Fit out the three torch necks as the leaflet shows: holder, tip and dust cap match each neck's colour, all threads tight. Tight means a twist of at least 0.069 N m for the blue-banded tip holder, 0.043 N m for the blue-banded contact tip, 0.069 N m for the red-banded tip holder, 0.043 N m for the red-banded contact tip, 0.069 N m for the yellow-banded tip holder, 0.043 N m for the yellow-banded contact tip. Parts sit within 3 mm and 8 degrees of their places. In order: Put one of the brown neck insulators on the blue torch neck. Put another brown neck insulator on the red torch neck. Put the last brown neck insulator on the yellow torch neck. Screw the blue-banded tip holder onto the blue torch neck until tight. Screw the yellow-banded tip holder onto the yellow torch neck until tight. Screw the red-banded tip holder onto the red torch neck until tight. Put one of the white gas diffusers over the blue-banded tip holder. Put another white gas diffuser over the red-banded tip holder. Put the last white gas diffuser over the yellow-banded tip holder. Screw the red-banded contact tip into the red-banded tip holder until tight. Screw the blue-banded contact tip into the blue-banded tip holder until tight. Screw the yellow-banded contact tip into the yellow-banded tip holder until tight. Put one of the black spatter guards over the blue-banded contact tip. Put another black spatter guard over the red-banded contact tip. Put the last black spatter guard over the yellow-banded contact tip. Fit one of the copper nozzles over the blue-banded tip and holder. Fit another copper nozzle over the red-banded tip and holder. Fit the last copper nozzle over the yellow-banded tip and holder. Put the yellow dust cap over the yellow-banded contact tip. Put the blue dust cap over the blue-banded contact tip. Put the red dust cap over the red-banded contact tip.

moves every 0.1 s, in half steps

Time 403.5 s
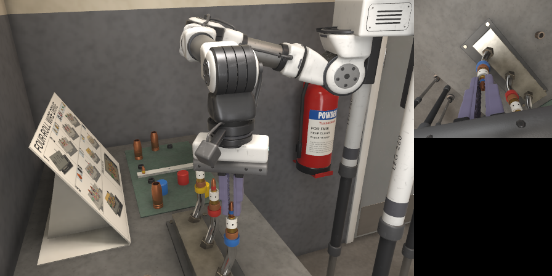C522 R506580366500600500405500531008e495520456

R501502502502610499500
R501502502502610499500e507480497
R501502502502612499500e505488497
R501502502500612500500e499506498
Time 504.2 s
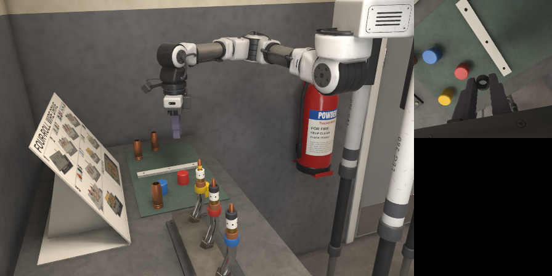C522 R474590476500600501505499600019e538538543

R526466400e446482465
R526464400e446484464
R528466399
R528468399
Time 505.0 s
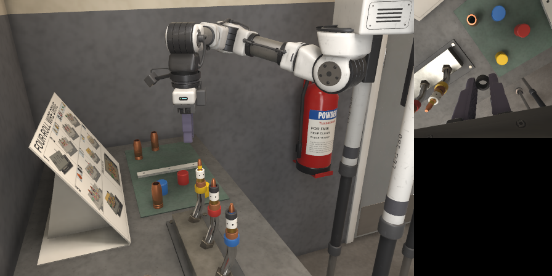C522 R485576435500600501505499600019e513527520

R526470400
R527476401
R524488409e461486421
R518508434e471504443
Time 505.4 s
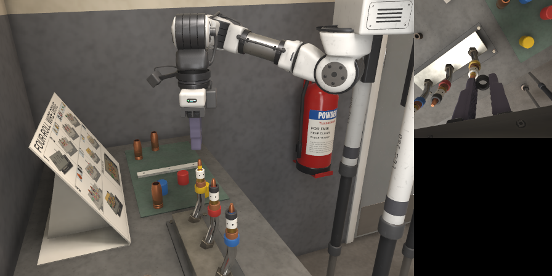C522 R491571412500600501505499600019e503521503

R509522463
R504518485
hold
hold
hold
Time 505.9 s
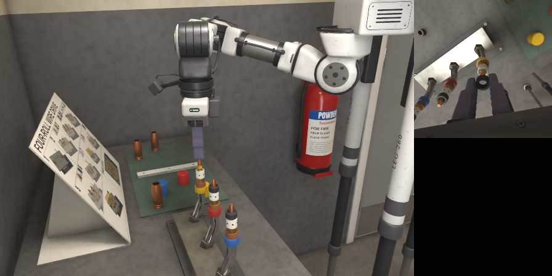C522 R492574409500600501505499600019e501523499

R500510500
R500518500
R500524500
R500526500
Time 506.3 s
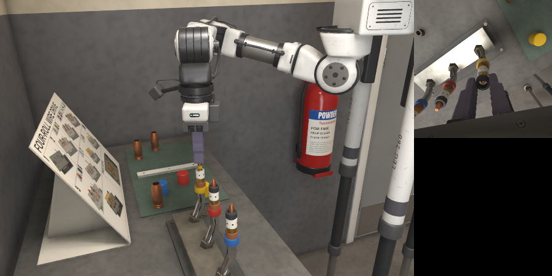C522 R491578409500600501505499600019e500524499

R500522500
R500518500
R500514500
R500508500
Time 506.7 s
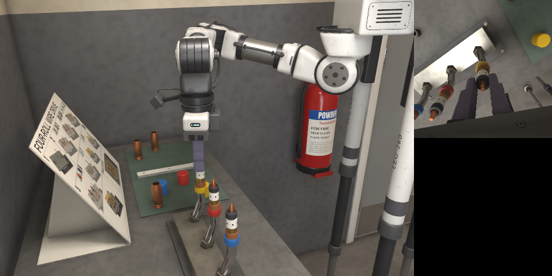C522 R491582409500600501505499600019e500526499

hold
hold
R500502500500500500511
hold
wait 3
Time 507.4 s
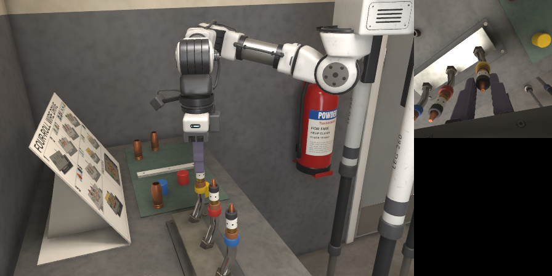C522 R491582409500600501505499600028e500526499

hold
R500488500
R500466500
R496442502
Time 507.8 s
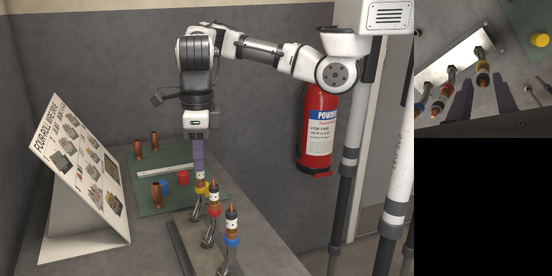C522 R492579409500600501505499600030e500525499

R494422505
R478436519500500500508
R455478541
R441522554
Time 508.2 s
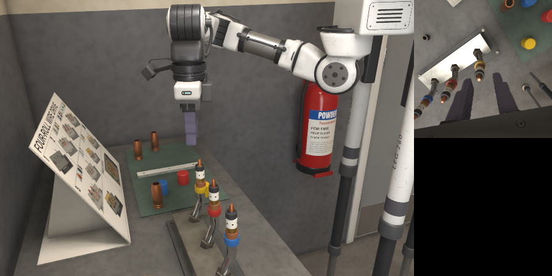C522 R488567412500600500505500600030e503520502

R441550554e508538536
R443562549e505544531
R447568547
R449572546
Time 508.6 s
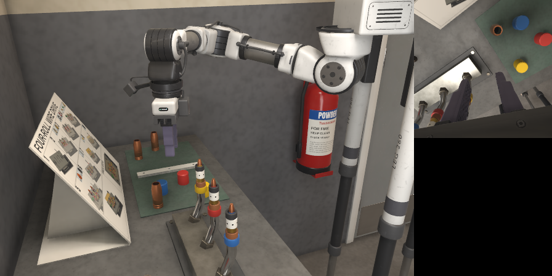C522 R474580424501600500505500600038e505529509

R450572545
R454572539
R459572535
R471564527
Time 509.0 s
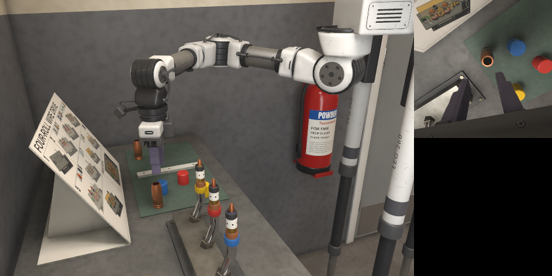C522 R465594432501600500505500600038e506537513

R483550515
R494532505
hold
R500502500
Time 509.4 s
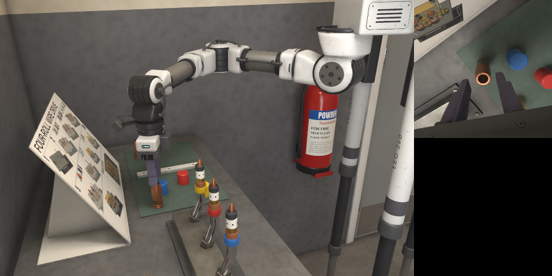C522 R462603435500600500505499600038e506540514

hold
hold
R500514500
R500528500
R500536500
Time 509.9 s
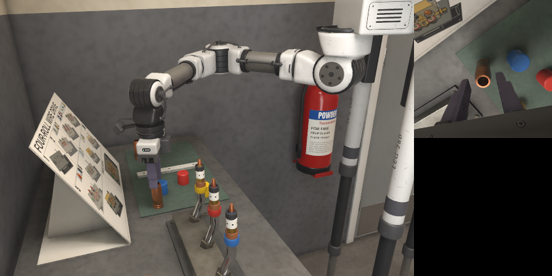C522 R462606435500600500505500600038e506542514

R502536499
R502534499
R500532500
R500528500
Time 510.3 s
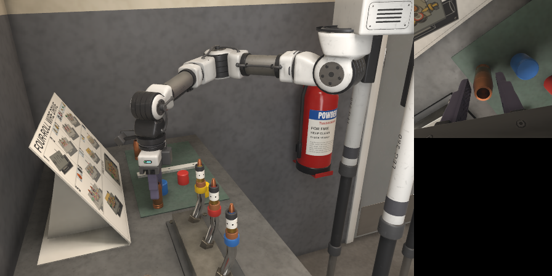C522 R462614435500600501505499600038e506545514

R500520500
hold
R500502500
R500500500500500500492
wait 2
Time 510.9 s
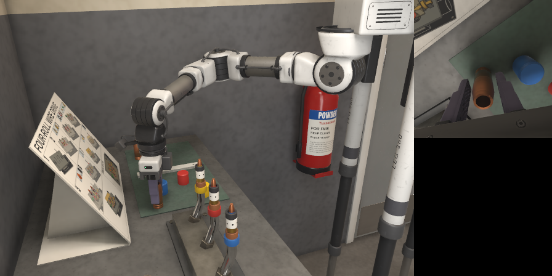C522 R462617435500600501505499600038e506547514

hold
hold
R500500500500500500492
hold
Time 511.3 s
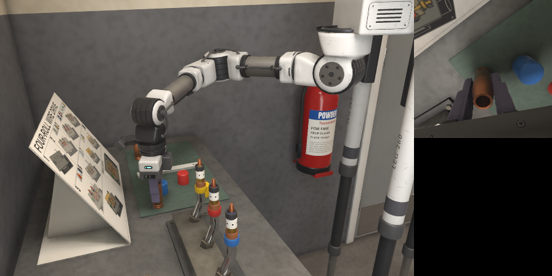C522 R462617435500600501505499600026e506547514

R500500500500500500492
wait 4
R502476499e500496500
R501450497
R505424491
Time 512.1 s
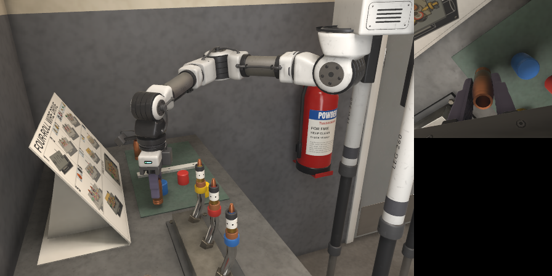C522 R462611435500600500505500600026e506545514

R511408482
R521408468
R530416455
R537426441
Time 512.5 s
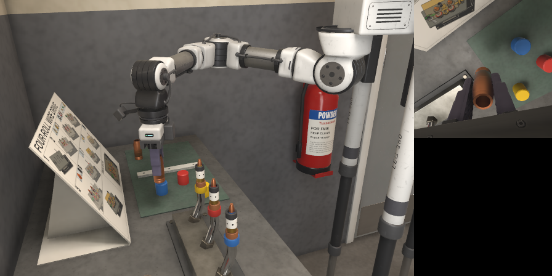C522 R466592428500600500505500600026e505535511

R541436432
R547448425
R550456422
R551460419
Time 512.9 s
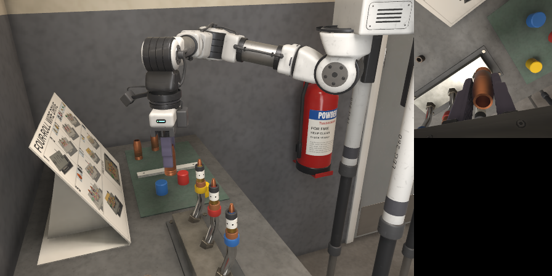C522 R475581415500600501505499600026e500528500

R551460419
R551460419
R552462418e484480424
R552462418
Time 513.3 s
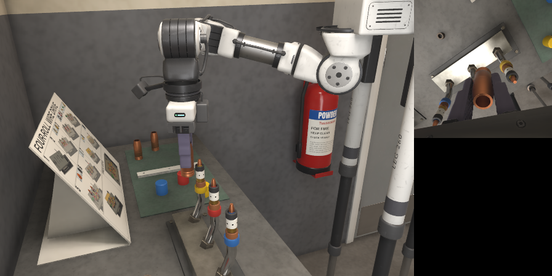C522 R487572395500600501505499600026e496522484

R551462419
R551464419
R552470418
R551486421
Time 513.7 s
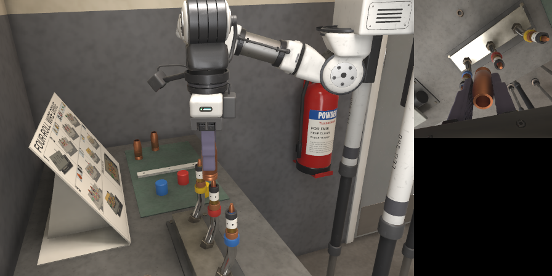C522 R497565379500600501505499600026e495517467

R546504428
R529522453
R514532478
R504524494499500498500
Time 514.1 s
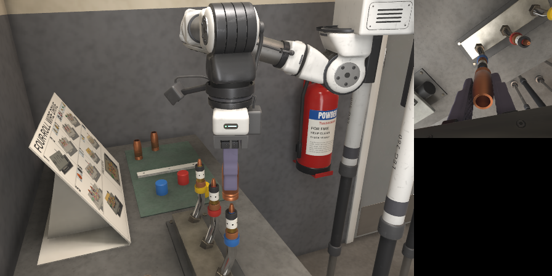C522 R506568366500600501505499600026e496517456

hold
hold
hold
R501510502
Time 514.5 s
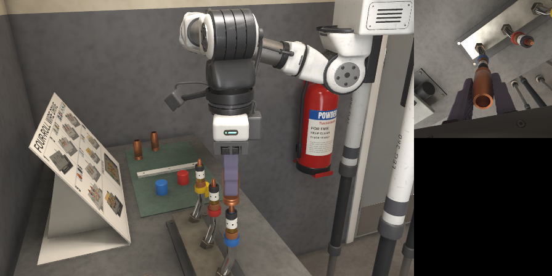C522 R506569366501600501505499600026e495518456

R503522501
R502530499
R502530499
R500532500
